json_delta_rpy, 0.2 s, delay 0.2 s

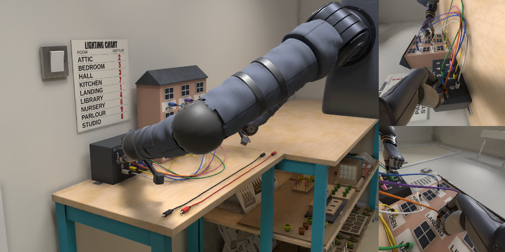R 662 -126 902, 83 48 -30, 3 50 87, 0, tips 16 36 124, 16 57 125, 7 45 63, -10 43 56, -22 42 51. L 647 242 858, 86 -4 -51, -9 97 -22, 0, tips 16 -37 124, 16 -57 125, 7 -45 63, -10 -43 56, -22 -41 51. Base. Camera -183 1057 1199, 57 -79 -21, -81 -58 -1

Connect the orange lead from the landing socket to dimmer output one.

{"right": {"position": {"x": -3.3, "y": 0.0, "z": 0.5}, "thumb": {"thumb_x": -0.1, "thumb_y": -15.2, "thumb_z": 5.1}, "index": {"index_x": -2.5, "index_y": 14.6, "index_z": 5.5}}, "left": {"position": {"x": -2.9, "y": 0.0, "z": -0.3}, "thumb": {"thumb_x": -0.5, "thumb_y": 14.8, "thumb_z": 5.1}, "index": {"index_x": -2.2, "index_y": -14.8, "index_z": 5.8}}}
